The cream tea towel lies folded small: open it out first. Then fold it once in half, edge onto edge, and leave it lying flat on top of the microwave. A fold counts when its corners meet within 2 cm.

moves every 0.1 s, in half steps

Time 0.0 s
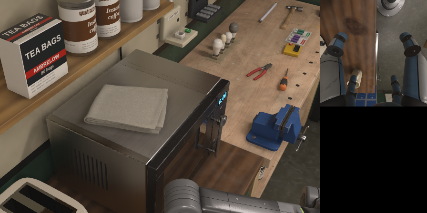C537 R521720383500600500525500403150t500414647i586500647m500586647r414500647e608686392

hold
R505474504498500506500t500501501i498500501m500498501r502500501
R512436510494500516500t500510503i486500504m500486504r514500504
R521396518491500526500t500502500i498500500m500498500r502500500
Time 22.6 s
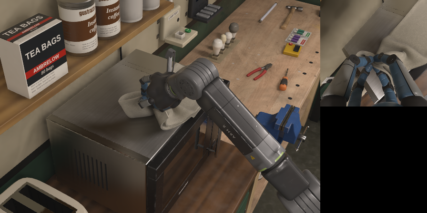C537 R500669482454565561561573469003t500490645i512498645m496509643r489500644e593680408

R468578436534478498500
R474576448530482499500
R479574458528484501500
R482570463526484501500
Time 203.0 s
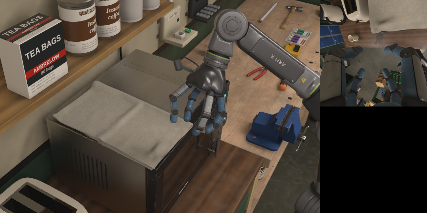C537 R529661449470588463594534503075t500454647i545500647m500545647r455500647e619659449

done
